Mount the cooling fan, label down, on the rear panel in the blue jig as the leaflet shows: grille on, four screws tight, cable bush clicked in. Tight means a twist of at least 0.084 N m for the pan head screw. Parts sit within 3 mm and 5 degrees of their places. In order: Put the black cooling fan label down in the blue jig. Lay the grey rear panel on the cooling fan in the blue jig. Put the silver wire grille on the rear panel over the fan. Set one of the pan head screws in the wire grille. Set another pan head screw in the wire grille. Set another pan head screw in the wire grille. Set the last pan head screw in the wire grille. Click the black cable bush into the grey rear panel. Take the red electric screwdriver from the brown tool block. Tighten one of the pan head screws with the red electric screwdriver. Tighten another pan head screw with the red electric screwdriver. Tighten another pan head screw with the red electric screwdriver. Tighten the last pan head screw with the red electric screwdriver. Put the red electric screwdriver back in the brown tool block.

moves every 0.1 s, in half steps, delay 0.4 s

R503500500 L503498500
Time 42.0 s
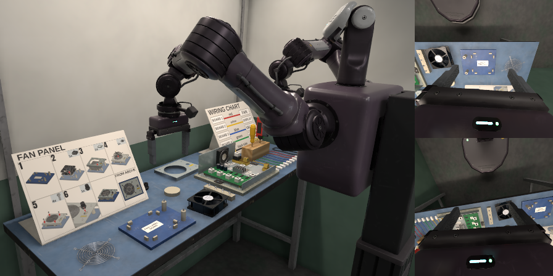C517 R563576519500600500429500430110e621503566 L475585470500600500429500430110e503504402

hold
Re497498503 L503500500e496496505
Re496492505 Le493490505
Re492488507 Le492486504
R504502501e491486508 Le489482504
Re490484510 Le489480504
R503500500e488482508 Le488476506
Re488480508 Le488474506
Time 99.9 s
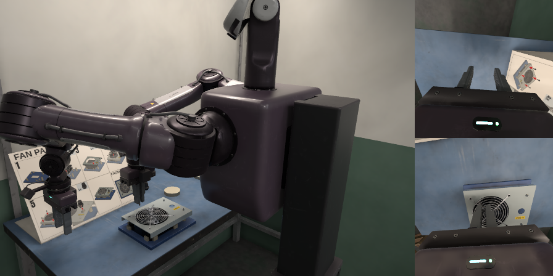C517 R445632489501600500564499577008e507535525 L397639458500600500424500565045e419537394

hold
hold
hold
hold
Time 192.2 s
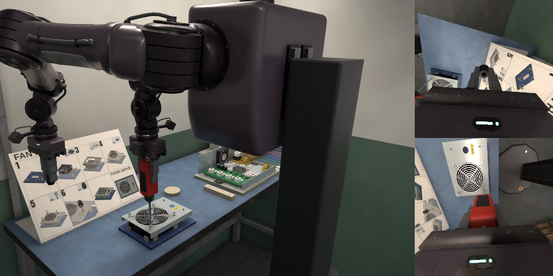C517 R460601469500600500577500436042e502498518 L387603468500600500414500551018e414502406

R502512501
hold
hold
hold
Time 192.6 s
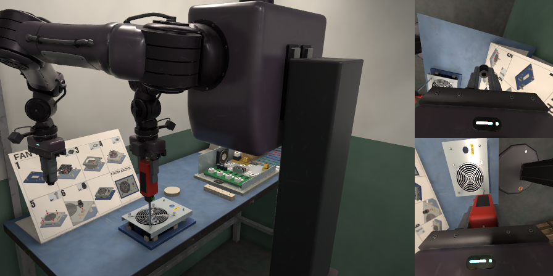C517 R460601469501600500577500436042e503499518 L387603468500600500414500551018e414503406

hold
hold
hold
hold
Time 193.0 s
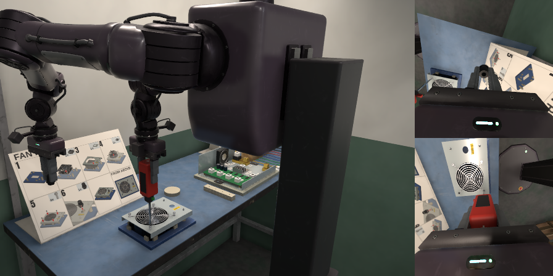C517 R460602469501600500577499436042e502499518 L387603468500600500414500551018e414503406

hold
R502508501
R502510501
hold
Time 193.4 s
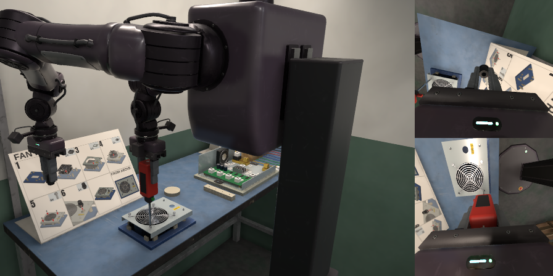C517 R460602469501600500577499436042e502499518 L387603468500600500414500551018e414502406

hold
R503510503
hold
hold
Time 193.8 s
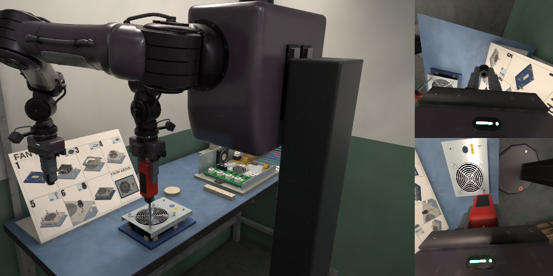C517 R460602469501600500577499436042e502499518 L387603468500600500414500551018e414502406

R502510501
hold
hold
hold
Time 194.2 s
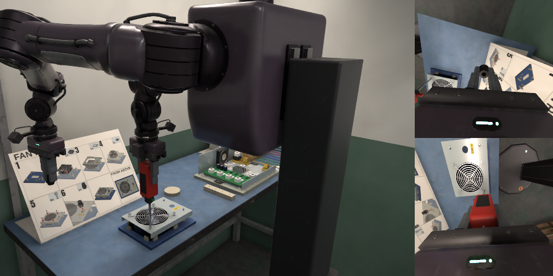C517 R460603469501600500577499436042e502499518 L387603468500600500414500551018e414502406

R502510501
hold
R504510501
hold
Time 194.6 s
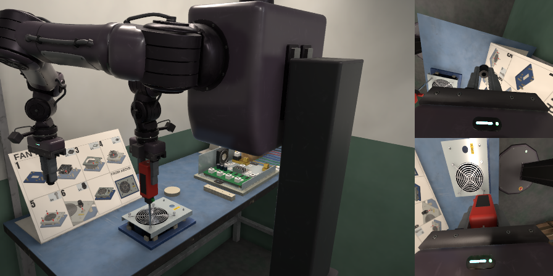C517 R460603469501600500577499436042e502499518 L387603468500600500414500551018e414502406

R502510501
hold
hold
R502512501
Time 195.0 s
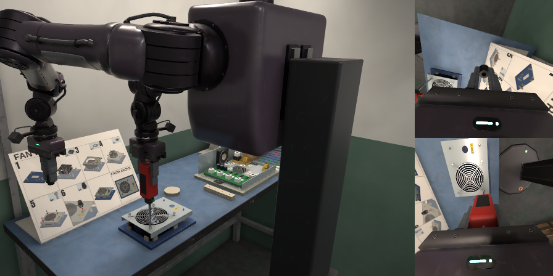C517 R460603469501600500577500436042e502500518 L387603468500600500414500551018e414502406

hold
hold
hold
hold
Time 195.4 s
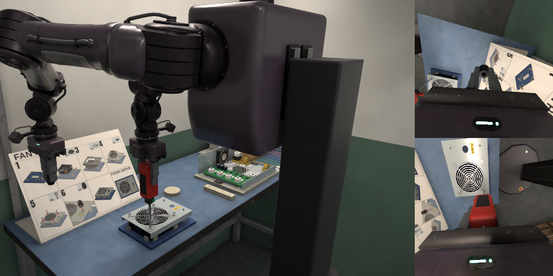C517 R460603469501600500578500437042e502500518 L387603468500600500414500551018e414502406

hold
hold
hold
hold
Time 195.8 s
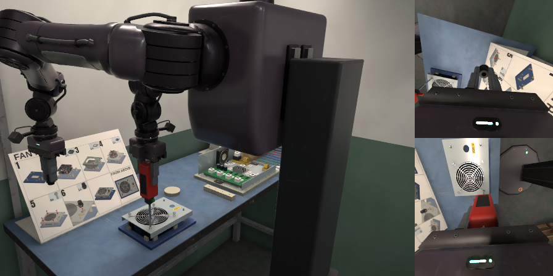C517 R460603469500600500578500438042e502500518 L387603468500600500414500551018e414502406

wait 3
R503506500
R503500500
R503496500500494503500
R503494500500486503500
R503488500
R503484500502496501500
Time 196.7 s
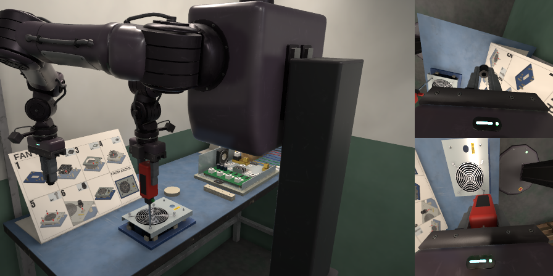C517 R460603469501600500578500437042e502500518 L387603468500600500414500551018e414503406

R504488501
hold
hold
hold
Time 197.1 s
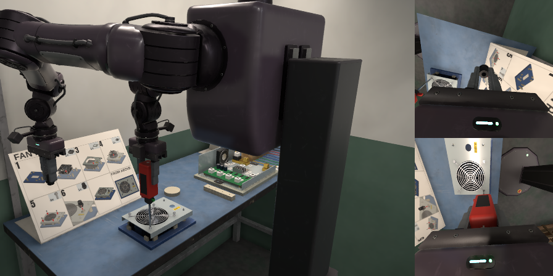C517 R459602469500600500581500442042e502499518 L386603468500600500414500551018e414502405

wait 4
R509478508
R518462519499502502500
R538466542499506502500e544474538
R559480564498508499500e562482553
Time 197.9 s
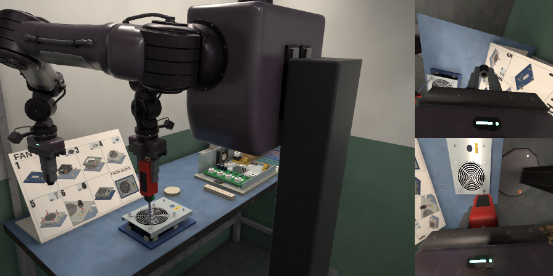C517 R460601469500600501582500443042e502498518 L386603468500600500414500551018e414502405

R566488574498510499500e574490558
R561496570500510500500e570490547
R545512547
R524524525501502498500
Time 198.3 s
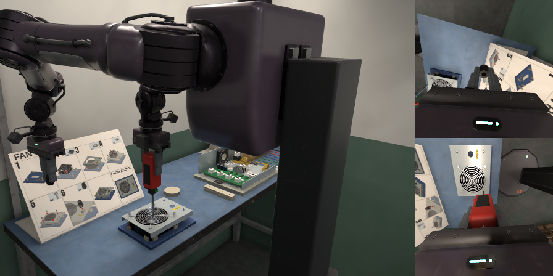C517 R463596473499600500581501441042e508494523 L386603468500600500414500551018e414502405

R511518509501502498500
hold
R503498497
hold
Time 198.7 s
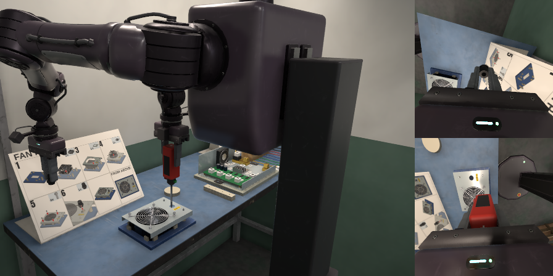C517 R476596488499600500577500436042e523492533 L387603469500600500414500551018e414502405

hold
hold
R501504496
R501510493
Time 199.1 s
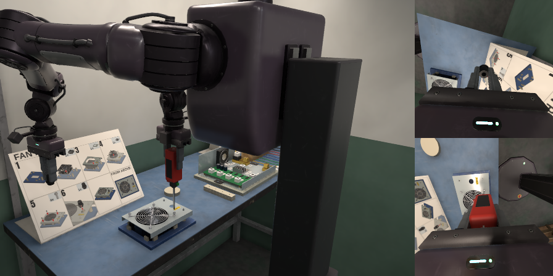C517 R477599489500600500577500436042e523494534 L386603468500600500414500551018e414502405

R501512496
R501510498
R503512500
R504516501499500502500
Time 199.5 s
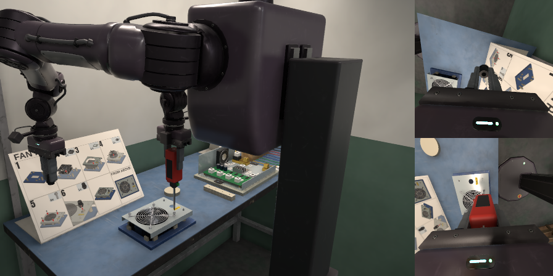C517 R477599489500600500577500436042e523494534 L387603468500600500414500551018e414502405

R504516501
hold
hold
R503516497
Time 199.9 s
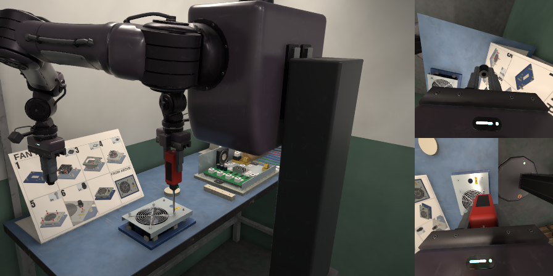C517 R476600488500600501577500436042e522495533 L387603468500600500414500551018e414502406

R501516496
R503516500
R506516499
hold
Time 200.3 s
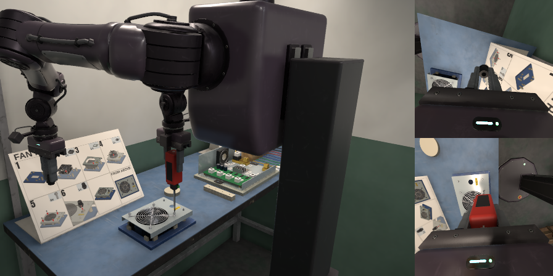C517 R477601488501600501577500436042e521495533 L387603468500600500414500551018e414503406

hold
hold
hold
hold
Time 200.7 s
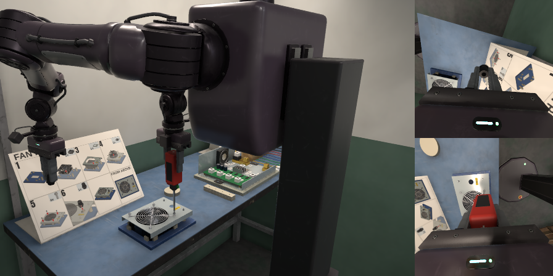C517 R477601488501600501577500436042e521496533 L387603468500600500414500551018e414503406

R501512496
hold
hold
hold
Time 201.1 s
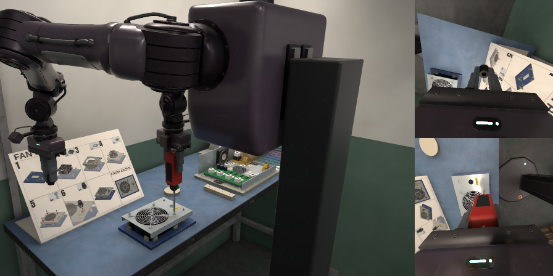C517 R477601489501600501577500436042e521496533 L387603468500600500414500551018e414502406

R501512496
hold
hold
hold
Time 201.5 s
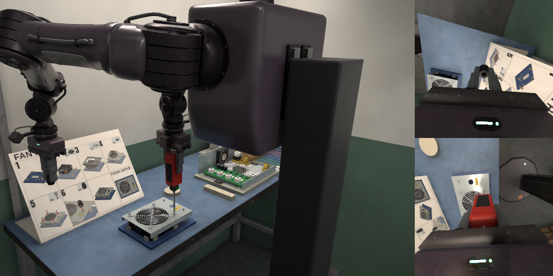C517 R477602488501600501577500436042e521496533 L387603468500600500414500551018e414502406

R503510497
R501510498
R503510500
hold
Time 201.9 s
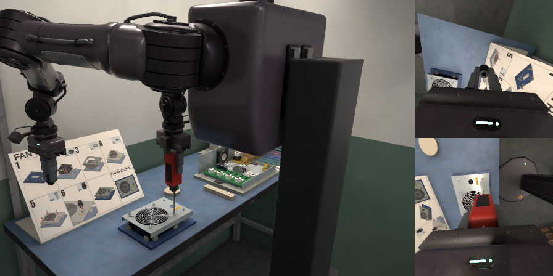C517 R477602488501600502577501436042e521496533 L387603468500600500414500551018e414502406

R503512500
hold
hold
R504514501
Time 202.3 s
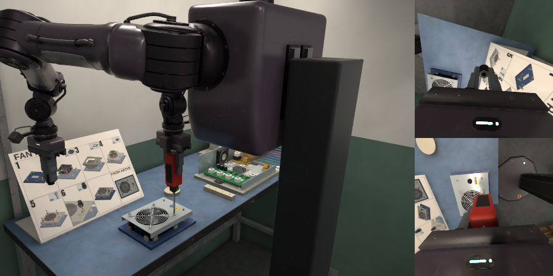C517 R477602488501600500577499436042e522497534 L387603468500600500414500551018e414502406

hold
hold
hold
R506516499
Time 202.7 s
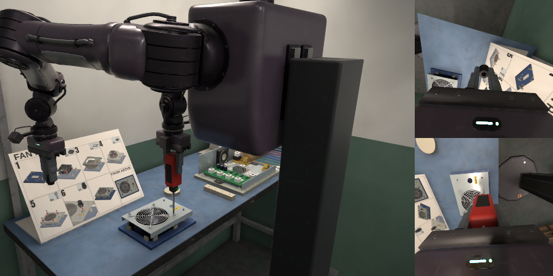C517 R476602488500600500577500436042e522497534 L387603468500600500414500551018e414502406

hold
hold
R504518501
hold
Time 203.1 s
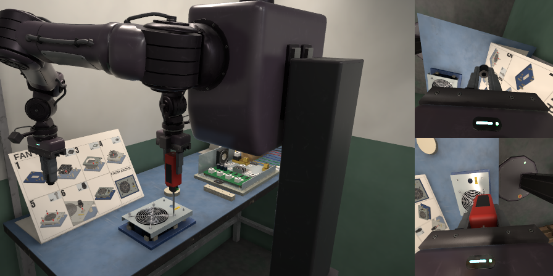C517 R476602488500600500577500436042e522497534 L387603468500600500414500551018e414502406

hold
hold
hold
hold
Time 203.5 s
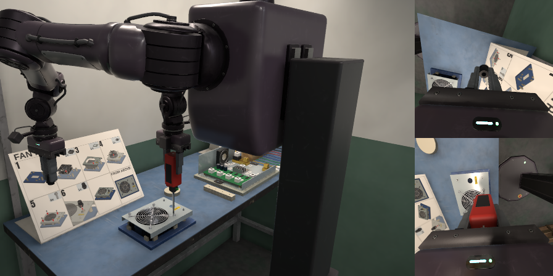C517 R476602488500600500577500436042e522497534 L387603468500600500414500551018e414502406

hold
hold
hold
hold
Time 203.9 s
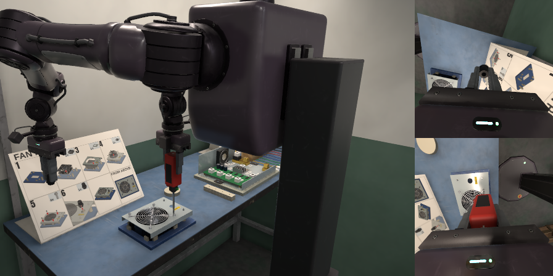C517 R476602488500600500577500436042e521497533 L387603468500600500414500551018e414503406

hold
hold
hold
hold
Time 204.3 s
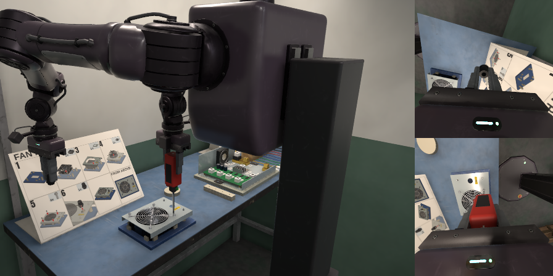C517 R476602488500600500577500436042e521497533 L387603468500600500414500551018e414503406

hold
hold
hold
hold
